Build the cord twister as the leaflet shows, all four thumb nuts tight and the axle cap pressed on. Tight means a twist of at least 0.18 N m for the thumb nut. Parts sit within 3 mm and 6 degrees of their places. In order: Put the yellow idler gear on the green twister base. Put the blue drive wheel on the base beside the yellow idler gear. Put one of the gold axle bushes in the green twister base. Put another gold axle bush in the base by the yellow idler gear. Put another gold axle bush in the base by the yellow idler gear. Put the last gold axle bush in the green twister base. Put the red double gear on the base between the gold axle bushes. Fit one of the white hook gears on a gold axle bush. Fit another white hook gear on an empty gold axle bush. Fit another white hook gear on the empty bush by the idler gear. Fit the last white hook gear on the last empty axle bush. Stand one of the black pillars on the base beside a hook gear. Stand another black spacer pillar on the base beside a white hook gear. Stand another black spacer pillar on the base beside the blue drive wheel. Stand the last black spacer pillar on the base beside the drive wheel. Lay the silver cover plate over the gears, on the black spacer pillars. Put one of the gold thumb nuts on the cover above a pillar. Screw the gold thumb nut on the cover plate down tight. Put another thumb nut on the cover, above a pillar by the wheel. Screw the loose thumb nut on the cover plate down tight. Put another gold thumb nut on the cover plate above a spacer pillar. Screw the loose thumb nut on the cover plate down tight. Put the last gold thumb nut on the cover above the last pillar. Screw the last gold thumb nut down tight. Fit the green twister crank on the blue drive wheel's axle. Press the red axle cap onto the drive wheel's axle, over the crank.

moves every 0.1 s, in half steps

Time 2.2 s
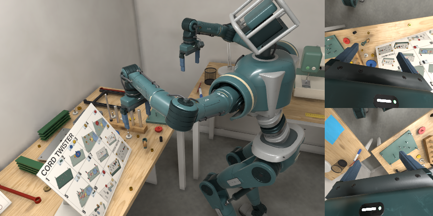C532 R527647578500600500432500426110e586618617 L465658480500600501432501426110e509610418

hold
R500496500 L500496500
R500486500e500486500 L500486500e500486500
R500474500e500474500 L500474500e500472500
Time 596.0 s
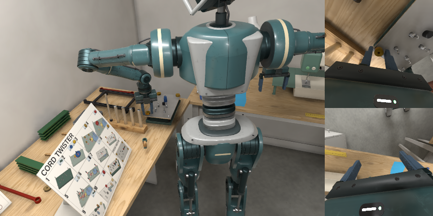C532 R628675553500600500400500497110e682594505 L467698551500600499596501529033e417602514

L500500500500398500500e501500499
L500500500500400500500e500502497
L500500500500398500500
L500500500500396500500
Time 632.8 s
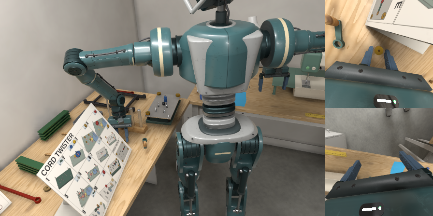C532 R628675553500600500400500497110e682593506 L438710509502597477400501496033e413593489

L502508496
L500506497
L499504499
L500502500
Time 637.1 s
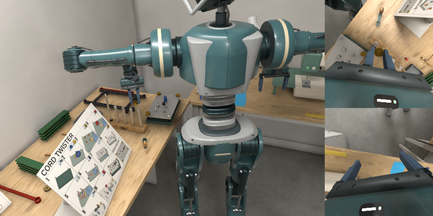C532 R628675553500600500400500497110e682594506 L458670535505597477402501480024e413592491

L558506534500488500500
L560512527501488499500e507520561
L560516521501488499500e509518560
L560520515500486500500
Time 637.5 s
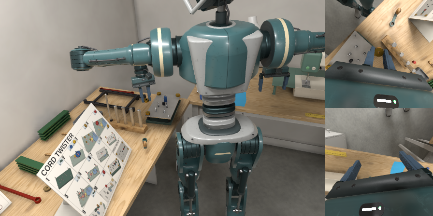C532 R628675553500600500400500497110e682594506 L471673541508597478404501471024e414597505

L562524508500486500500
L564526504501488499500
L564528501501488499500
L558530501500488500500
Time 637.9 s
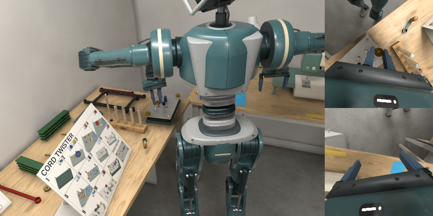C532 R628675553500600500400500497110e682594505 L485679543510597479408501462024e418603517

L549530503500488500500
L541534503500490500500
L531536501501494499500
L523536501501496499500
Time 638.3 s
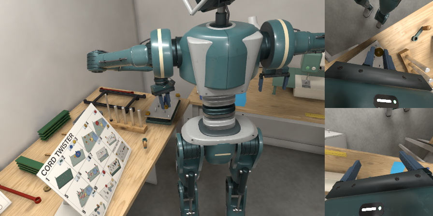C532 R628675553500600500400500497110e682594505 L494686543511597479411501455024e423610525

L514532501
L506528500
L501522499
L500516500
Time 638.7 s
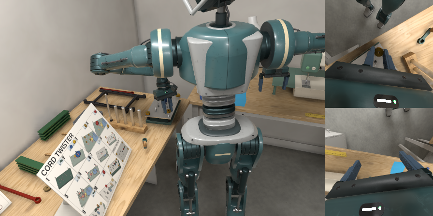C532 R628675553500600500400500497110e682594505 L496693543512597480411501454024e425613527

L500508500
L500504500
hold
hold
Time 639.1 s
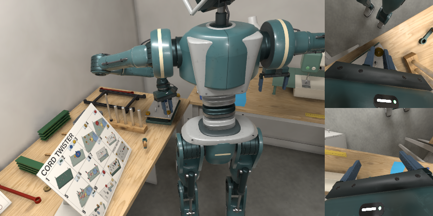C532 R628675553500600500400500497110e682594505 L496694543512597480411501454024e425614527

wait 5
L500502500
L500504500
hold
L500504500
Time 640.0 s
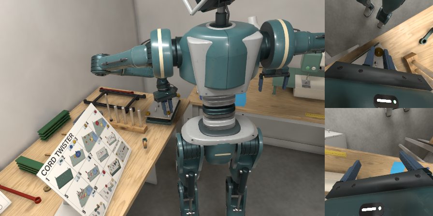C532 R628675553500600500400500497110e682594505 L496695543512597480411501454024e425614527

L499506501
L499506501
L500504500500498500500
L500504500
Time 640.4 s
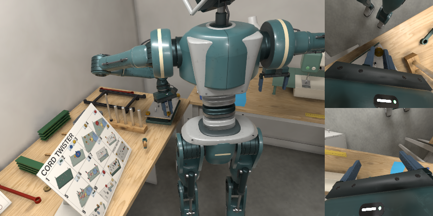C532 R628675553500600500400500497110e682594505 L496696543512597480411501454024e425614527

L500502500500500500500
L500502500
L501506499
L501508499
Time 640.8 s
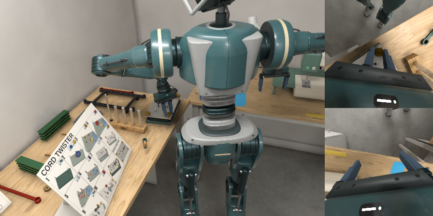C532 R628675553500600500400500497110e682594505 L496697543512597480411501454024e425615527

L500506500
L500506500
L500506500
L499506499
L500500500
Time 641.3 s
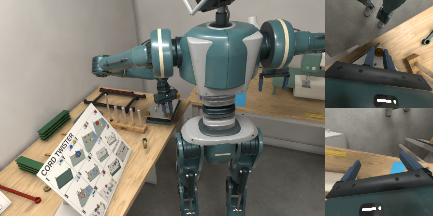C532 R628675553500600500400500497110e682594505 L496698543512597480411501454024e426615527

hold
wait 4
L500500500500500500514
L500500500500500500509
hold
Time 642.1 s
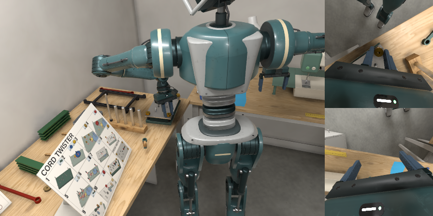C532 R628675553500600500400500497110e682594505 L496698543512597480411501454032e426615527

hold
hold
hold
L500500500501496501500
L499500501503490503500
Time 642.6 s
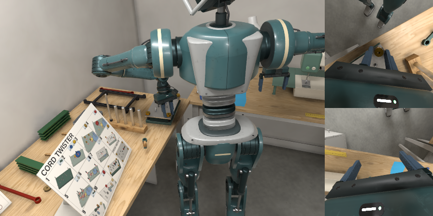C532 R628675553500600500400500497110e682594505 L496698543511597481412501452033e426616527

L499500501506484503500
L499502501510480505500
L499502501510478507500
L500502503510476507500
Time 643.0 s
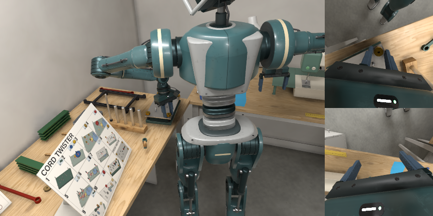C532 R628675553500600500400500497110e682594505 L495698544509599489421501439033e425616525

L501500501510474507500
L499500499509474510500
L497502500509476510500
L499502501508476509500
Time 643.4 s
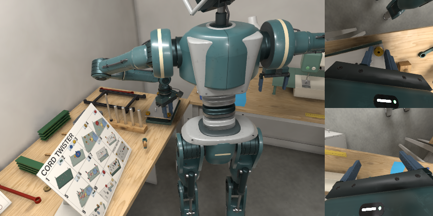C532 R628675553500600500400500497110e682594505 L495698544504600497434500425033e425618524

L499500501507478507500
L500500500505482506500
L500502500504488504500
hold
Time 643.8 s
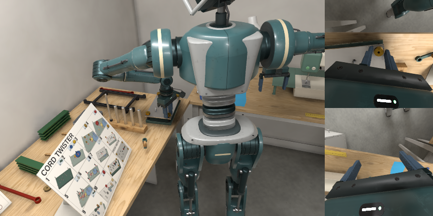C532 R628675553500600500400500497110e682594505 L495698544500600501444501417033e426620524

hold
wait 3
L503500500500500500496
hold
L500500500500500500496
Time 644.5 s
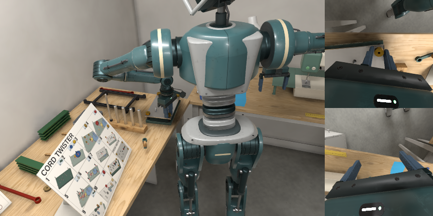C532 R628675553500600500400500497110e682594505 L495698544500600501444501417026e426620525

L500500500
L500500500500500500496
L501500499500504500500
L500500500500524500500
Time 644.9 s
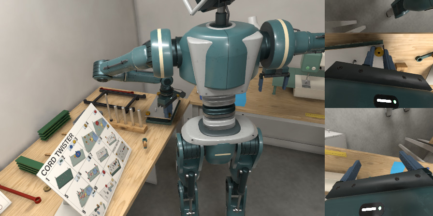C532 R628675553500600500400500497110e682594505 L495698544500600501441501419025e426620525

L500500500500548500500e502488514
L501500499500574500496
L501500499500592500500
L501500499500600500500
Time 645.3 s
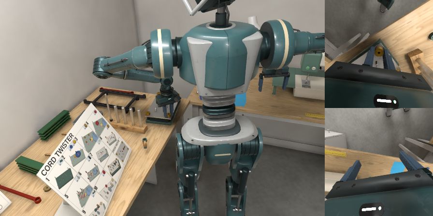C532 R628675553500600500400500497110e682594505 L496698544501600501406501467024e427617528

L501500499499600501500e505482520
L501500499499602501500e506480521
L500500497500604500500e505480520
L499500499500604500500
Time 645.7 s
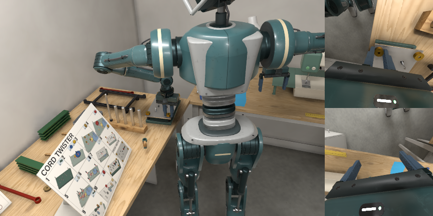C532 R628675553500600500400500497110e682594506 L496698543501600501410501543024e428613532

L499500499499600501500
L499500499499602501500
L499500499499602501500e508476523
L499500499500600500500e512474525
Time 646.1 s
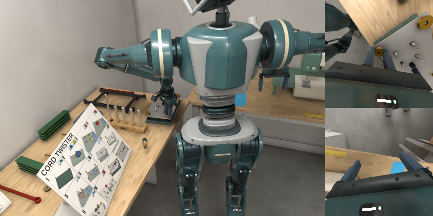C532 R628675553500600500400500497110e682594505 L496699543501600500465501594024e429609536

L497500500500604500500e505484514
L497500500499602501500e504494507
L497500500500600500500e501500499
L497500500500602500500e500498500
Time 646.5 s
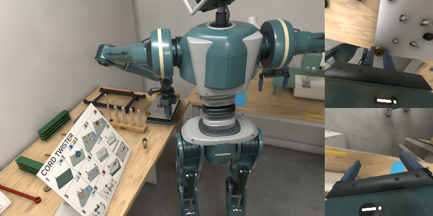C532 R628675553500600500400500497110e682594505 L496699543501600498541501591024e430607538

L496500501501602501500e500500500
L497500503501602501500e499502499
L497500503500602500500e500500500
L497500503500602500500e497500497
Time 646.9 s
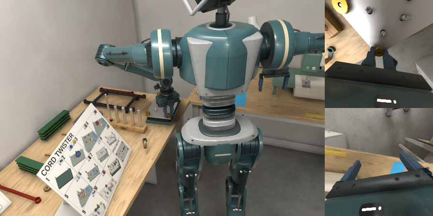C532 R628675553500600500400500497110e682595505 L495699543500600498594501535024e430607538

L497500503501602501500e499500499
L498500504501602499500e501500499
L498500504500598500500e499500499
L500500503500580500500e499502499
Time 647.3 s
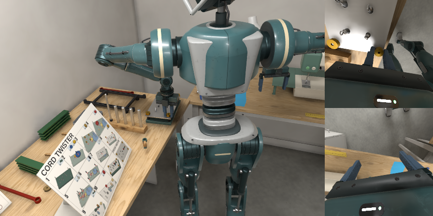C532 R628675553500600500400500497110e682594506 L495699543499600499593501462024e430607538

L500500503501562499500
L500500503501534499500
hold
hold
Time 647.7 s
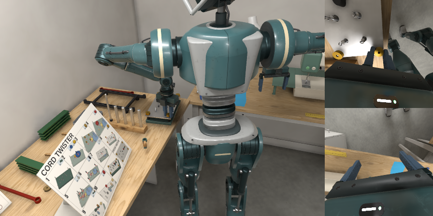C532 R628675553500600500400500497110e682594506 L495699543499600499582500443024e430607538

L500500503500500500515
L500500503500500500509
hold
hold
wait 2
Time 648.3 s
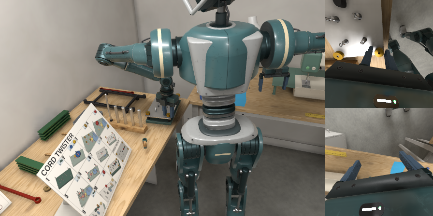C532 R628675553500600500400500497110e682594505 L495699543499600499582500443033e430607538

L500500500500496500500
L500500500500476500500
L501500501501452501500
L501500499501428501500
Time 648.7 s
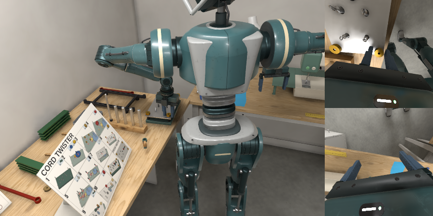C532 R628675553500600500400500497110e682594505 L495699544498600499594501466033e430608537

L501500499500408500500
L500500500500400500500
L499500501500398500500
L500500500500396500500
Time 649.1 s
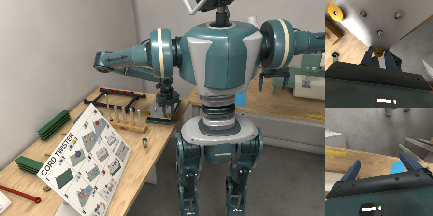C532 R628675553500600500400500497110e682594505 L495698543499600499591501541033e428613533

L500500500500398500500
L500500500500400500500e496514487
L500500500501398501500e496514487
L500500500501396501500e496516484
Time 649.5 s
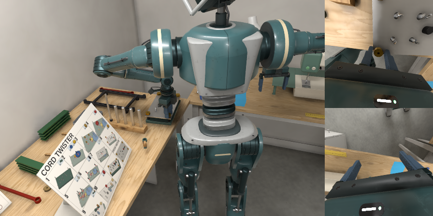C532 R628674553500600500400500497110e682594505 L495698543500600499536501593033e427617529

L499500499500398500500e498514483
L500500500500400500500
L500500500500398500500
L500500500500398500500
